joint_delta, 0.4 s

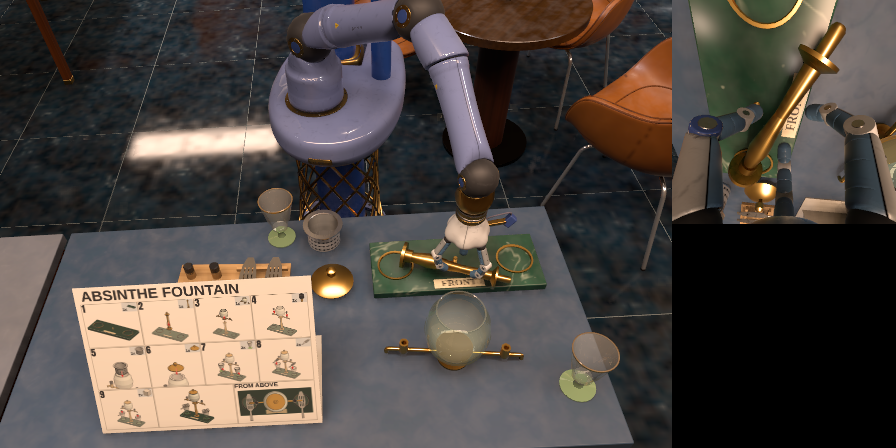R joints -60 58 -24 80 26 48 38, 446 387 71, 0 -2 -100, 99 -15 0, 56, tips 0 -36 147, 31 18 146, -31 18 146. Torso joints 587. Base. Camera 1256 309 1065, -66 -16 -74, -17 98 -5

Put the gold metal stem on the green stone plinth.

R507519511498507477495501t500500500i500500500m500500500
